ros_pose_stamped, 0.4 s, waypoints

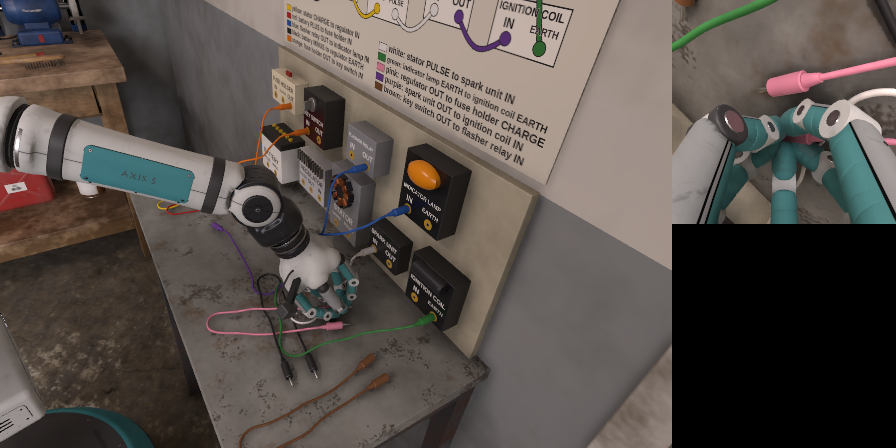R 591 -380 18, 38 -33 -86, 42 89 -16, 7, tips 0 -10 145, 12 -8 145, 5 14 145, -6 8 143, -10 -3 144. Base. Camera 216 -711 553, 59 55 -59, 71 -70 5
pose: {position: {x: 0.5914, y: -0.3800, z: 0.0178}, orientation: {x: 0.193, y: 0.945, z: -0.130, w: 0.229}}
gripper: {position: 0.0072}
thumb: {thumb_x: 0.0000, thumb_y: -0.0104, thumb_z: 0.1445}
index: {index_x: 0.0122, index_y: -0.0076, index_z: 0.1450}
middle: {middle_x: 0.0053, middle_y: 0.0137, middle_z: 0.1452}
ring: {ring_x: -0.0056, ring_y: 0.0080, ring_z: 0.1433}
little: {little_x: -0.0096, little_y: -0.0033, little_z: 0.1438}
base: {forward: 0.0000, left: 0.0000, turn_left: 0.000}

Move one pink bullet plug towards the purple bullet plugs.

pose: {position: {x: 0.5850, y: -0.3791, z: 0.0270}, orientation: {x: 0.191, y: 0.945, z: -0.122, w: 0.236}}
gripper: {position: 0.0000}
thumb: {thumb_x: 0.0000, thumb_y: -0.0064, thumb_z: 0.1426}
index: {index_x: 0.0042, index_y: -0.0016, index_z: 0.1400}
middle: {middle_x: 0.0023, middle_y: 0.0037, middle_z: 0.1401}
ring: {ring_x: -0.0026, ring_y: 0.0030, ring_z: 0.1403}
little: {little_x: -0.0036, little_y: -0.0014, little_z: 0.1406}
base: {forward: -0.0001, left: 0.0000, turn_left: 0.000}
